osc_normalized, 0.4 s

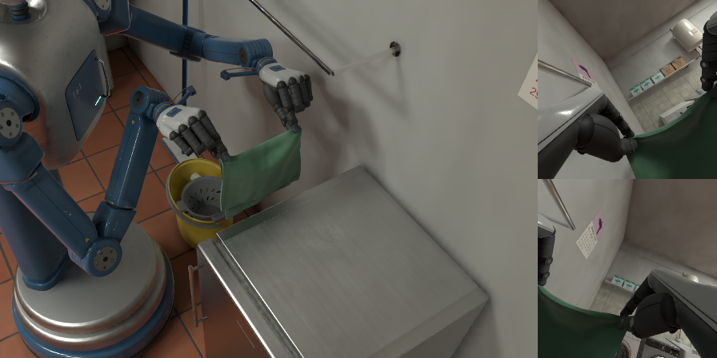R 560 -69 1104, 77 -40 -49, 32 -42 85, 0, tips 21 55 178, 24 76 179, 9 64 89, -14 61 80, -31 59 72. L 711 87 1102, 49 -63 -61, -44 42 -79, 0, tips 21 -54 178, 24 -76 179, 9 -64 89, -14 -61 79, -31 -59 72. Camera 846 -1044 2176, -11 65 -75, 98 22 4

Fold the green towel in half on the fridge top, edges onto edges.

[-0.012, 0.007, -0.150, 0.000, 0.000, 0.000, 1.00, 0.000, 0.000, 0.000, 0.000, 0.000, 0.000, 0.000, 0.000, 0.000, 0.000, 0.000, 0.000, 0.000, 0.000, 0.000, -0.006, 0.006, -0.152, 0.000, 0.000, 0.000, 1.00, 0.000, 0.000, 0.000, 0.000, 0.000, 0.000, 0.000, 0.000, 0.000, 0.000, 0.000, 0.000, 0.000, 0.000, 0.000]
